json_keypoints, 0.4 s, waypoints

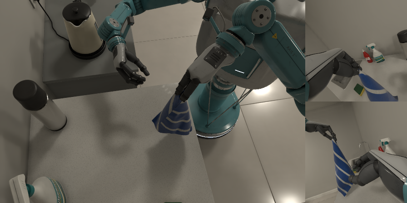R 505 -208 1097, -7 93 -35, 92 19 34, 22, tips 15 28 124, 21 65 125, 4 65 125. L 568 -45 1259, 37 -18 -91, -93 0 -38, 0, tips 12 -45 124, 22 -50 126, 4 -50 125. Camera 829 36 1749, -37 -23 -90, -58 82 3
{"right": {"points": [513.4, -319.9, 1138.6, 485.7, -211.9, 1089.5, 524.6, -203.6, 1103.9], "thumb": [15.1, 28.0, 124.2], "index": [21.0, 65.1, 125.2], "middle": [4.0, 65.5, 125.1]}, "left": {"points": [522.9, -23.2, 1367.9, 558.3, -44.6, 1254.9, 576.8, -44.5, 1262.4], "thumb": [12.3, -45.1, 124.1], "index": [22.0, -49.8, 125.5], "middle": [3.6, -50.0, 125.0]}}

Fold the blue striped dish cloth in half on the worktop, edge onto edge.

{"right": {"points": [513.4, -319.9, 1138.6, 485.9, -211.9, 1089.5, 524.7, -203.7, 1103.9], "thumb": [15.5, 28.3, 124.2], "index": [21.0, 65.0, 125.2], "middle": [3.6, 66.0, 125.0]}, "left": {"thumb": [20.6, -83.5, 101.4], "index": [17.8, -21.9, 109.2], "middle": [5.1, -36.6, 116.8]}}
